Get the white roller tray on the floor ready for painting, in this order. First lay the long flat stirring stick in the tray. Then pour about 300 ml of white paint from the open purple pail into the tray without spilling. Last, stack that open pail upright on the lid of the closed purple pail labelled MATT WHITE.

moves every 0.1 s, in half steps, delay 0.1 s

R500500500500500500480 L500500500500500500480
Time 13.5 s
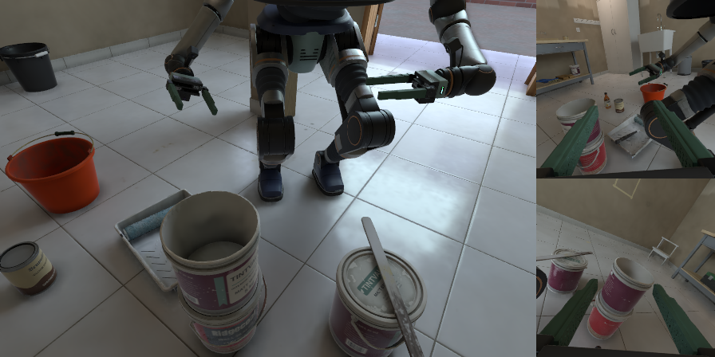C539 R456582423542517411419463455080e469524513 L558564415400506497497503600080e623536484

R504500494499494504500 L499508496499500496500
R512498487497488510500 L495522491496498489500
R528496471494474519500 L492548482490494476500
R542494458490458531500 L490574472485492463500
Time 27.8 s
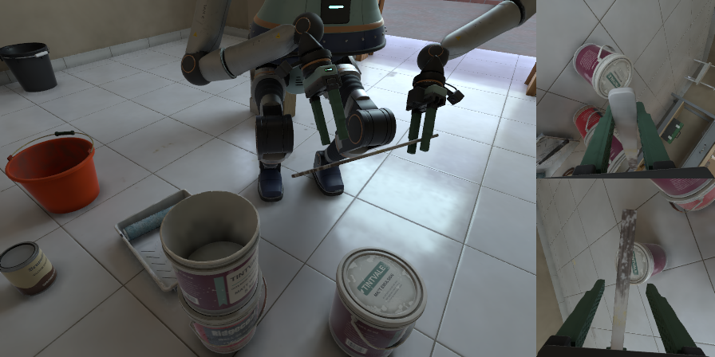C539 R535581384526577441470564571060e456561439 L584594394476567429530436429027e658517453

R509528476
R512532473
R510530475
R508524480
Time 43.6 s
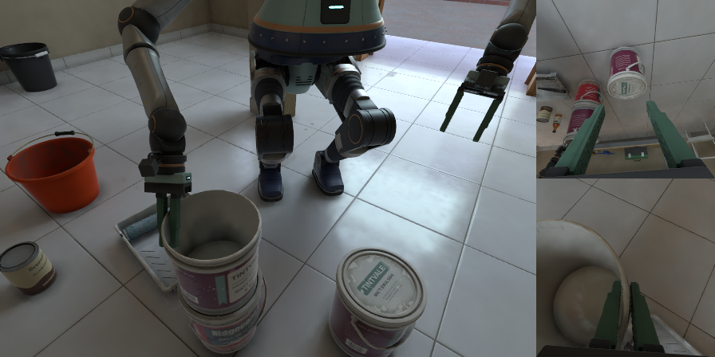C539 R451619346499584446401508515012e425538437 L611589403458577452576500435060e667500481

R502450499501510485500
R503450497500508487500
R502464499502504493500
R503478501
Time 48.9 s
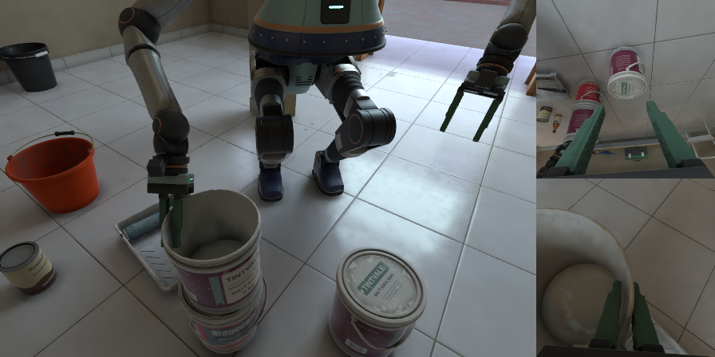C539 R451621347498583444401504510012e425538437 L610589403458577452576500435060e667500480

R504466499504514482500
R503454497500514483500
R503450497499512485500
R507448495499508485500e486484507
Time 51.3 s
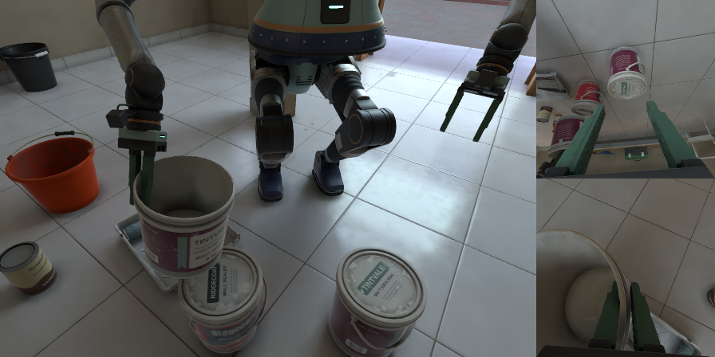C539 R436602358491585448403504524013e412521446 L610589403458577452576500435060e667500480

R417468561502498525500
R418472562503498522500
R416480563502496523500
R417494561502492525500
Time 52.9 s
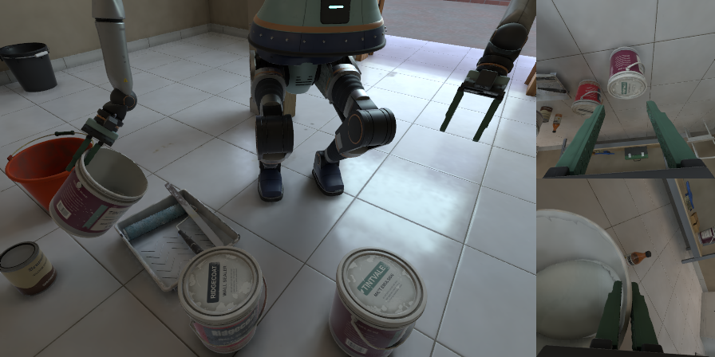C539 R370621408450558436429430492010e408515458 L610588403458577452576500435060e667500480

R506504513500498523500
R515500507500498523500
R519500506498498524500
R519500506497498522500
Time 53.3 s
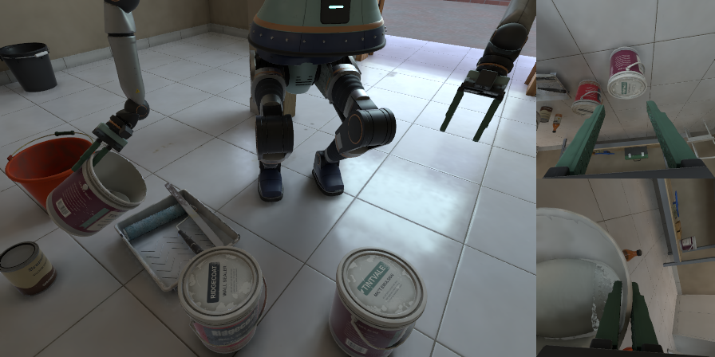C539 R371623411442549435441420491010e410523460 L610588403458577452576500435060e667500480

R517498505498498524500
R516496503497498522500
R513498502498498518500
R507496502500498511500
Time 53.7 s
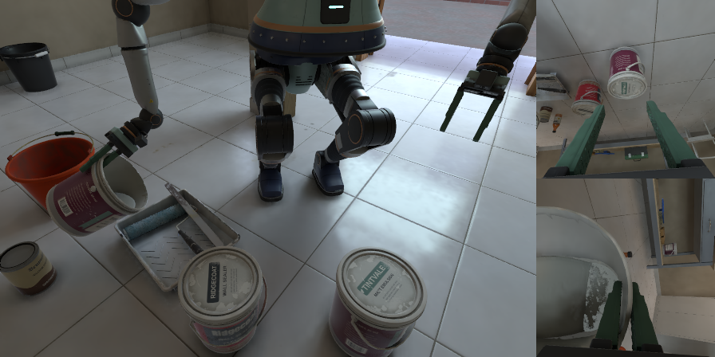C539 R375625412436537433457410492010e414531462 L610588403458577452576500435060e667500480

R503492501
R501492502499500504500
R500494500499500504500
R500494500498500507500
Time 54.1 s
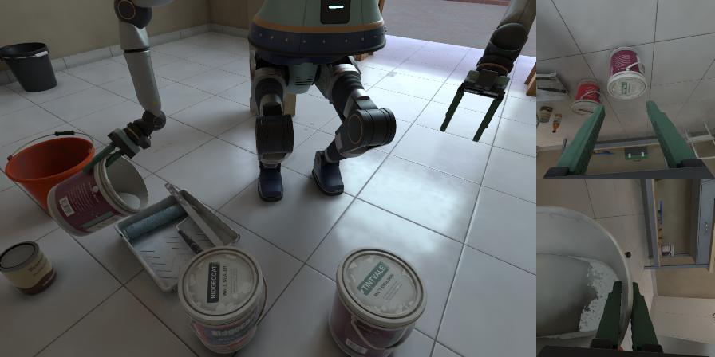C539 R376625412436535432459409491010e414532462 L610588403458577452576500435060e667500480

R500494500
hold
hold
hold
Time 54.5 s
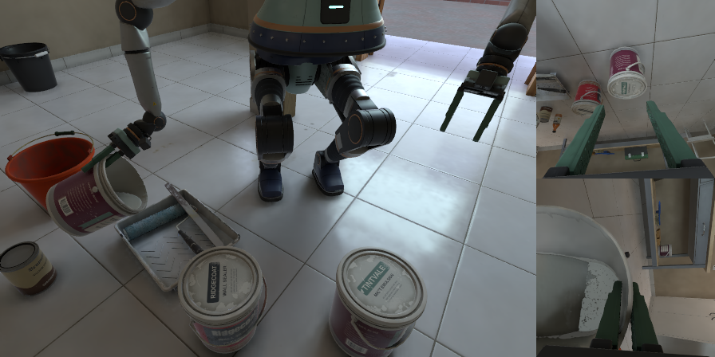C539 R376625412435534432460409492010e415533462 L610588403458577452576500435060e667500480

hold
hold
hold
R500492500
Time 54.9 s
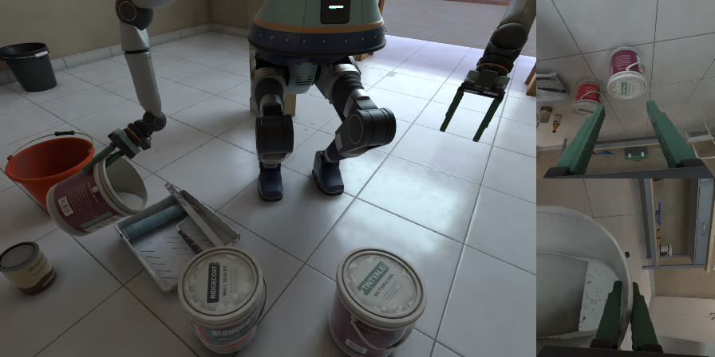C539 R376625412435534432460409492010e415533462 L610588403458577452576500435060e667500480

R500492500498500505500
hold
hold
hold
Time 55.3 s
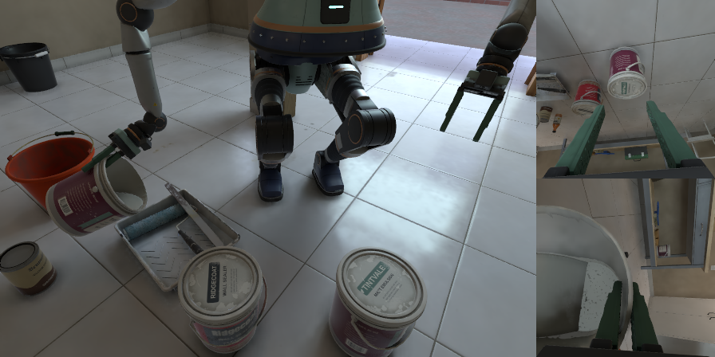C539 R376625412435533432461408493010e415534462 L610588403458577452576500435060e667500480

hold
hold
hold
R503492501499500504500
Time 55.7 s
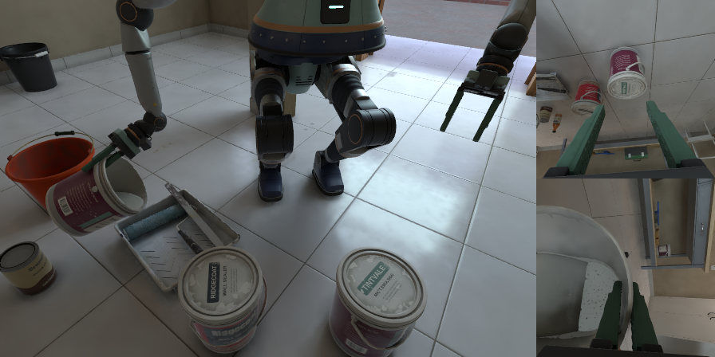C539 R376625412435533432461408492010e415534462 L610588403458577452576500435060e667500480

R505492502498500507500
R510492505497500510500
R517492505498500511500
R518490504496500514500
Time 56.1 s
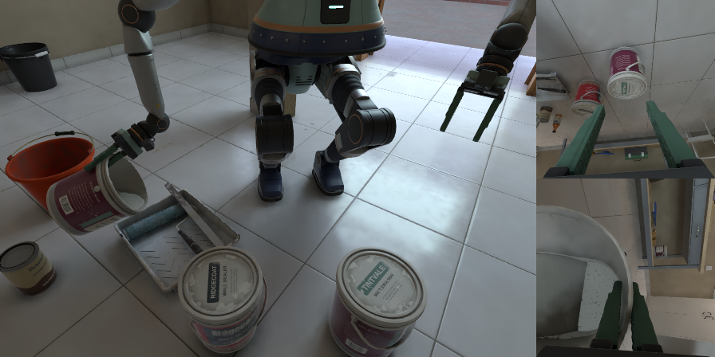C539 R378624412434530432465407493010e416535463 L610588403458577452576500435060e667500480

R518490504497500516500
R514490504496500514500
R512488504496500514500
R511486502496500512500
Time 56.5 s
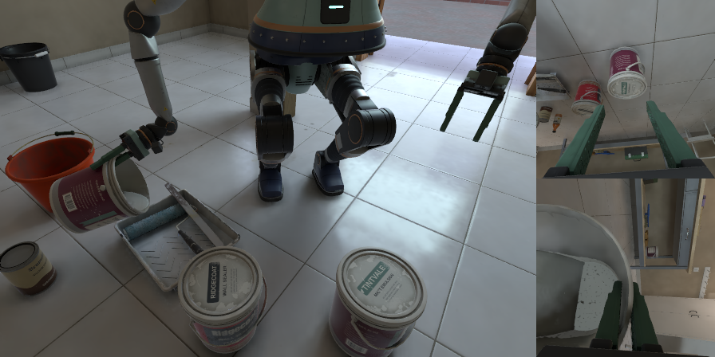C539 R381624413431523431472404495011e418538463 L610588403458577452576500435060e667500480

R512486504498500511500
R511486502498500511500
R511486502498500511500
R511486502496500512500
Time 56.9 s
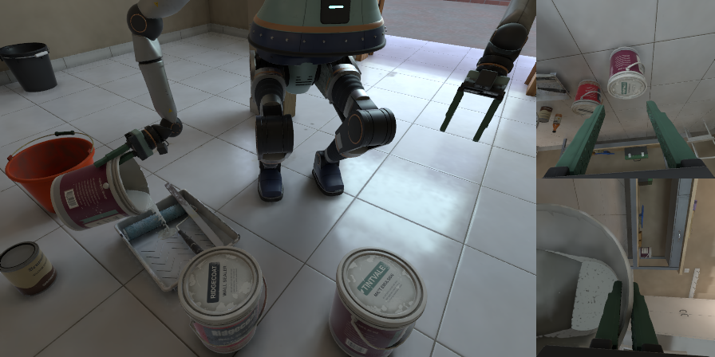C539 R384622414430518431479402496011e419540464 L610588403458577452576500435060e667500480

R510488503498500511500
R510488503498500511500
R509488501497500510500
R506490500
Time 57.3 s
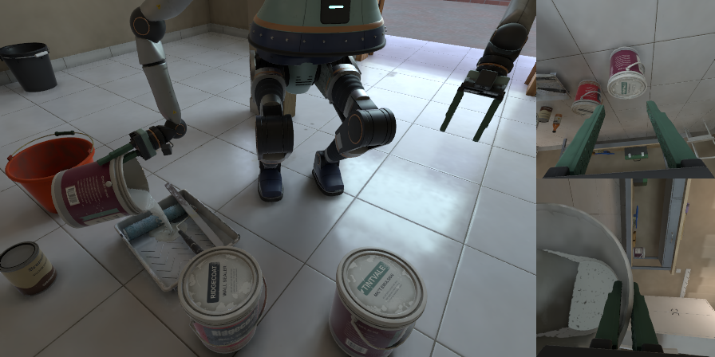C539 R386621414429513431484401498011e421542464 L610588403458577452576500435060e667500480

R503492501498500507500
hold
hold
hold
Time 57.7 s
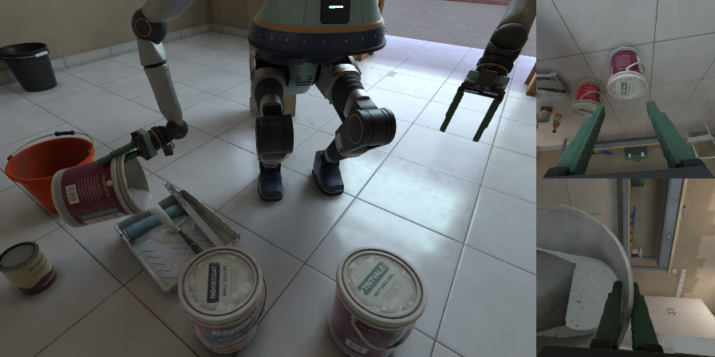C539 R387620414429511430486401498011e421543465 L610588403458577452576500435060e667500480

hold
hold
hold
hold
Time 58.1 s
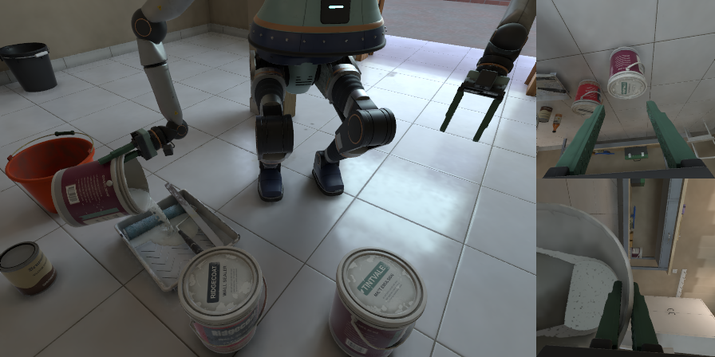C539 R387620414429511430486401498011e421542465 L610589403458577452576500435060e667500480

hold
hold
R497498499500500500500
R491500499501500496500
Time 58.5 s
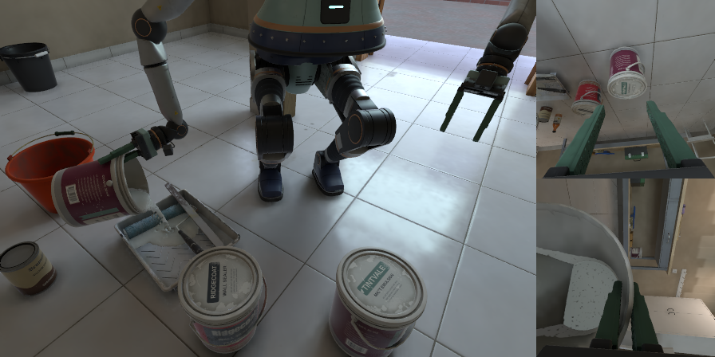C539 R387620414429511430486401498011e421543465 L610589403458577452576500435060e667500480

R482502496501500491500
R477506493504500486500
R472508493504500482500
R466508493504500480500
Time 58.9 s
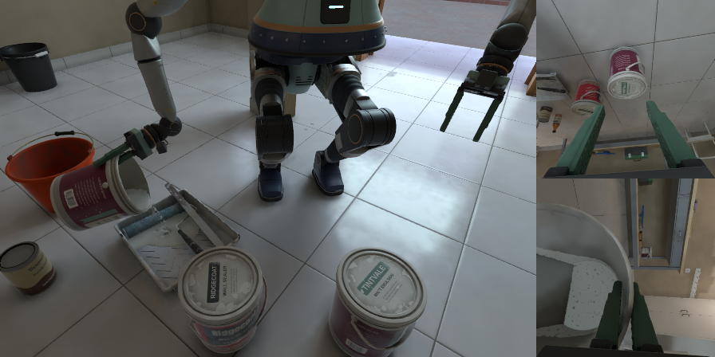C539 R383622413431521431475403495011e419539464 L610589403458577452576500435060e667500480

R465508491504500480500
R465508491503500478500
R467502490503500473500
R469492490505500473500
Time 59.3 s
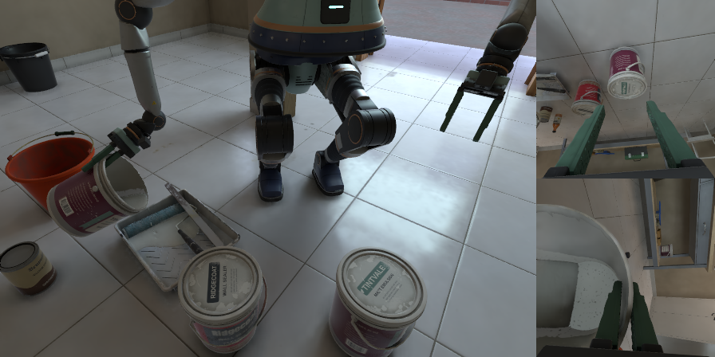C539 R375625412437537432457410492010e415533462 L610589403458577452576500435060e667500480

R473482490505502471500
R481476488502504470500
R507468483502506470500
R534462477501508472500
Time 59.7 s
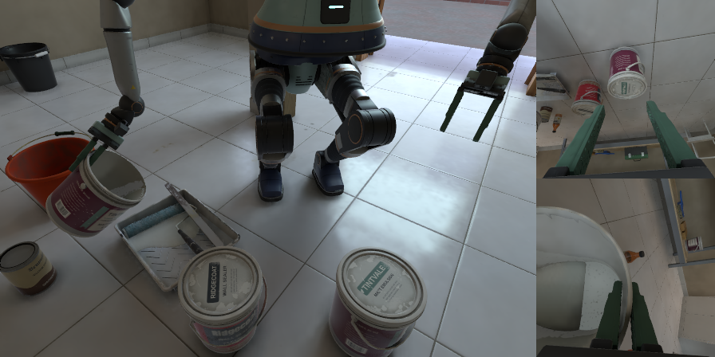C539 R370622409447555435436424489010e409520459 L610588403458577452576500435060e667500480

R562458472499510473500
R582454467497512473500
R592452466497514473500
R594452465497512473500
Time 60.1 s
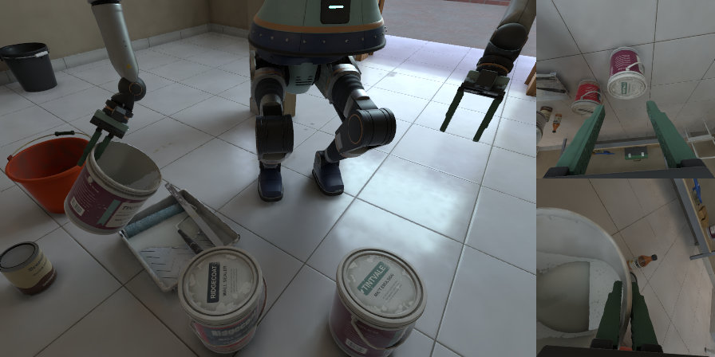C539 R385613403454566441420440495010e406505455 L611589403458577452576500435060e667500480

R595450463497512473500
R598450464498514471500
R597452462498514471500
R597454462498512471500
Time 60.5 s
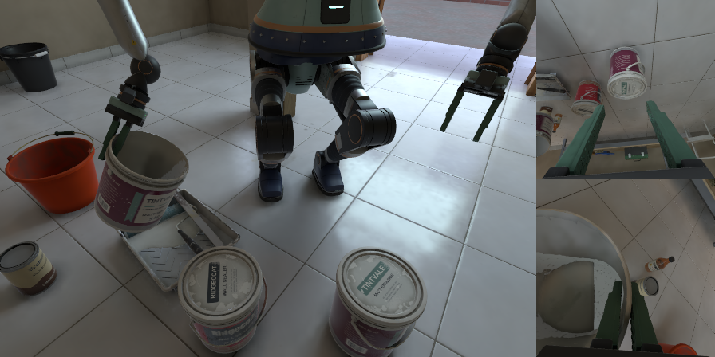C539 R406602396462575446410457504010e406494453 L611589403458577452576500435060e667500480

R599462461496512472500
R600472459496512472500
R603490454498510469500
R603502449500508468500
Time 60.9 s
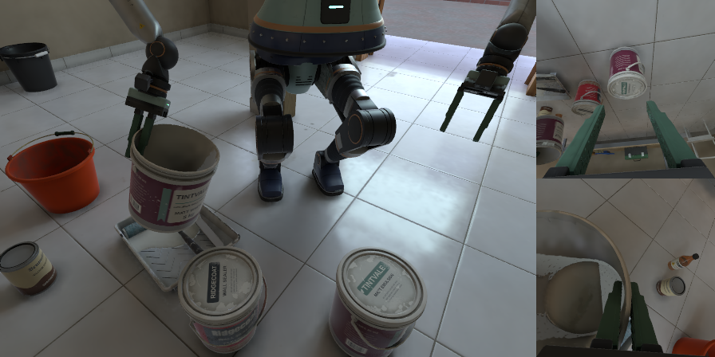C539 R427595387472581449404475513010e406495452 L611589403458577452576500435060e667500480

R605510449499506466500
R603512449498506469500
R601514450498506469500
R605516449500506468500
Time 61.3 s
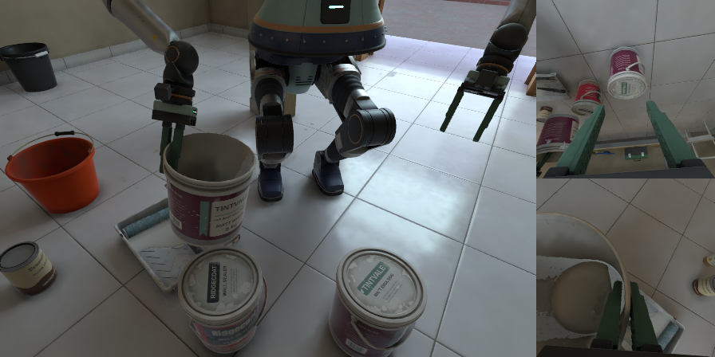C539 R449598376486586451402495518010e409514450 L611589403458577452576500435060e667500480

R604510451500506470500
R608508456500506475500
R605504461500506481500
R605502468500506487500
